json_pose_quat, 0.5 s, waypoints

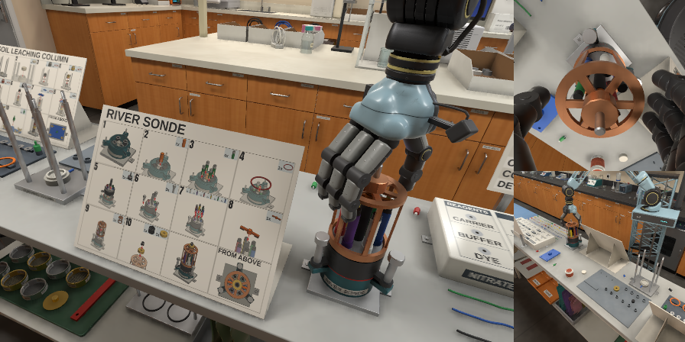R 423 -574 219, 0 0 -100, -50 87 0, 123, tips 0 -74 176, 30 71 179, 0 72 178, -30 72 179. Base. Camera 3 -413 480, 86 6 -51, 11 -99 6
{"arm": {"position": [0.423, -0.574, 0.219], "rotation": [0.001, 0.259, -0.966, 0.001], "gripper": 0.123, "thumb": [0.000, -0.074, 0.176], "index": [0.030, 0.071, 0.179], "middle": [0.000, 0.072, 0.178], "ring": [-0.030, 0.072, 0.179]}, "base": [0.000, 0.000, 0.000]}

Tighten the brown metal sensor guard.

{"arm": {"position": [0.423, -0.573, 0.218], "gripper": 0.111, "thumb": [0.000, -0.069, 0.176], "index": [0.030, 0.064, 0.178], "middle": [0.000, 0.065, 0.178], "ring": [-0.030, 0.063, 0.178]}}
